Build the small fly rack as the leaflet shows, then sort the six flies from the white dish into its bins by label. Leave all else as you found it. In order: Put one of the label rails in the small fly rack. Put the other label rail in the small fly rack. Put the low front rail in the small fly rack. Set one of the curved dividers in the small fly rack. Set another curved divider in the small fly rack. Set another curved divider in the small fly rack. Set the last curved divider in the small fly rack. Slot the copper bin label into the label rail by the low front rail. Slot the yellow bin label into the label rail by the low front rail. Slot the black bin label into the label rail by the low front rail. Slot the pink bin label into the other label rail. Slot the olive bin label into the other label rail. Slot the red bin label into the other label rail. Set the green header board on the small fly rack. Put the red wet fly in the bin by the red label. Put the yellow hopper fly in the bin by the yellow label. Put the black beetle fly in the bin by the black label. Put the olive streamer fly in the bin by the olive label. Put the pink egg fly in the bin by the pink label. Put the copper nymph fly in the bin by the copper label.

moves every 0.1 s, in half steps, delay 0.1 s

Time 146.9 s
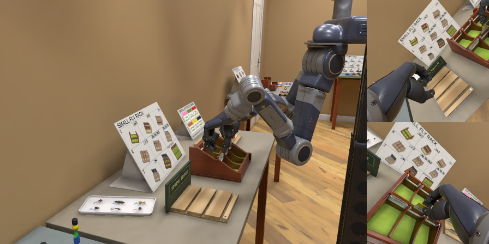C515 R550608576482598508409481537000t515540624i523552626m506552625r490542556l478542551e628588622 L530589494500600500580500440024t515473624i523434626m507434625r490460566l478461559e595593499

hold
R504506498500500504500
R505512497500502509500
R504514500
R501512502
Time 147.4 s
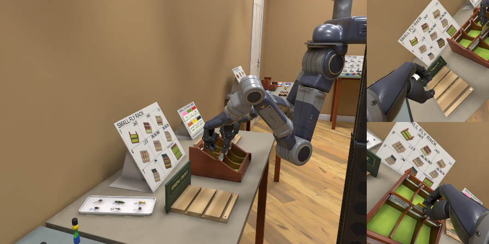C515 R550609575479598508410478537000t515540624i523552626m506552625r490542556l478542551e630589622 L530589494500600500580500440024t515473624i523434626m507434625r490460566l478461559e595593499

R497508504
R496504505
R497504504499500498500
R500508504496500493500
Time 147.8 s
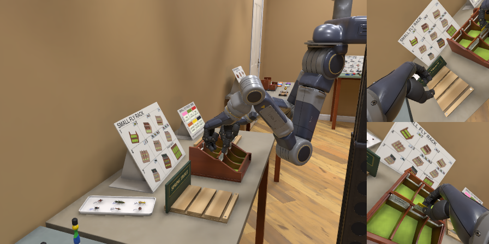C515 R549612576479597508410477537000t515540624i523552626m506552625r490542556l478542551e631590622 L530589494500600500580500440024t515473624i523434626m507434625r490460566l478461559e595593499

R499508503495500491500t503517493m500494497
R498506501496500488500
hold
R501500502
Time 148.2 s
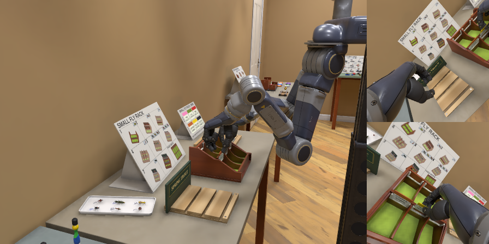C515 R548613576485599505409484538000t515540624i524552626m507553625r490542556l478542551e629589622 L530589494500600500580500440024t515473624i523434626m507434625r490460566l478461559e595593499

hold
hold
hold
hold
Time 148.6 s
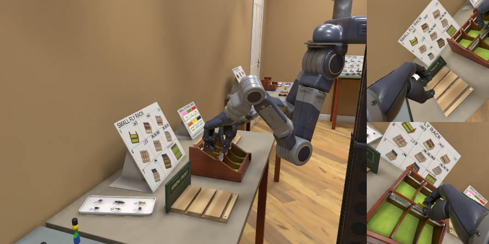C515 R548614576486599505409485538000t516540624i524552626m507553625r490542556l478542551e628589622 L530589494500600500580500440024t515473624i523434626m507434625r490460566l478461559e595593499

hold
R504500503
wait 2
R503498501
hold
R501500502498500496500
R498504501498500492500
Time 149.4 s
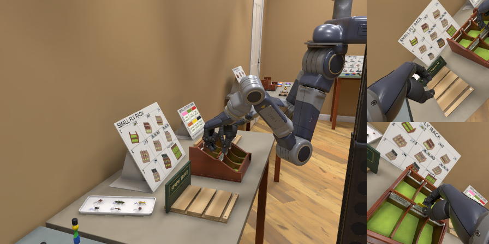C515 R548614576487599505409486538000t516540624i524552626m507553625r490542556l478542551e628589622 L530589494500600500580500440024t515473624i523434626m507434625r490460566l478461559e595593499

R498508501498502492500
R500510500
R504510500
R505510502
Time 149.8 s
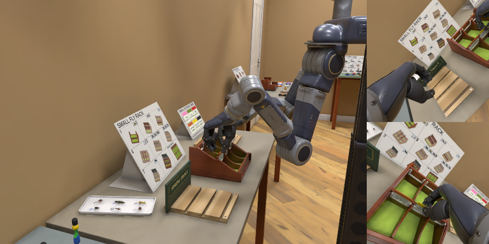C515 R548616576491600504408490539000t516540624i524552626m507553625r490542556l478542551e627588622 L529589494500600500580500440024t515473624i523434626m507434625r490460566l478461559e595593499

Rt501509497i499496498m499496498
R503500501t499500500i500499500m500499500
Rt500498500i500501500m500501500
Rt500497500i500503500m500503500
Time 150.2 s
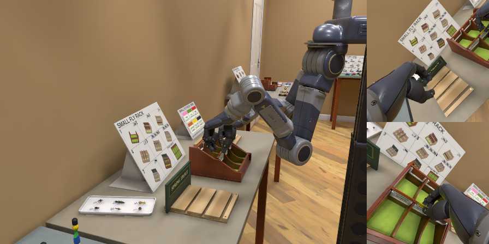C515 R548617576491600504409490539000t515539624i524553626m507553625r490542556l478542551e628589622 L530589494500600500580500440024t515473624i523434626m507434625r490460566l478461559e595593499

R503498501t500497500i500505500m500504500
Rt500493500i500510500m500509500r500499502l500499501
Rt500493500i500509500m500509500r500497503l500499504
R503498501r500499506l500499503
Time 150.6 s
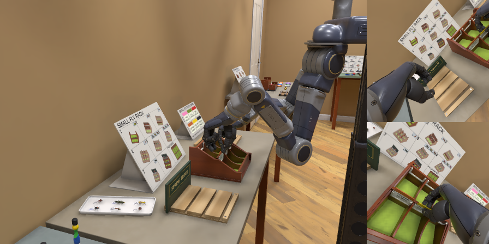C515 R548617576491600504408490539012t515533624i524560626m507560625r490542557l478541552e628589622 L530589494500600500580500440024t515473624i523434626m507434625r490460566l478461559e595593499

Rr500499504l501499505
Rr500500503l501499504
R503490501r500500502l501499504
R501478502t500501500i500498500m500498500r500500504
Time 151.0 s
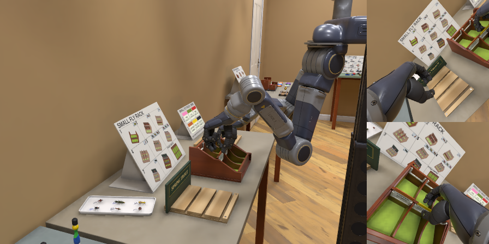C515 R548617576491600504408490539019t515530624i524564626m507564625r490540562l479540557e628589622 L530589494500600500580500440024t515473624i523434626m507434625r490460566l478461559e595593499

R504464516t500504499i500497499m499498499r500500503
R506458537t500501500i500498500m500498500l500500501e501496520
R508468563499498498500t500504499i500497499m500498499
R510484587t501508498i499495499m500496499r500501498l500500498
